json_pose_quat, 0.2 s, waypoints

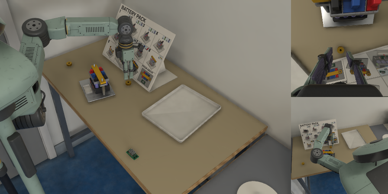R 759 5 79, -1 0 -100, 55 83 -1, 41. Base. Camera -98 -732 925, 60 44 -67, 59 -81 0
{"arm": {"position": [0.759, 0.005, 0.079], "rotation": [0.007, -0.287, -0.958, 0.002], "gripper": 0.041}, "base": [0.000, 0.000, 0.000]}

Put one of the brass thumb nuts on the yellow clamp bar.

{"arm": {"position": [0.767, 0.003, 0.058], "rotation": [0.001, -0.241, -0.970, 0.001]}}
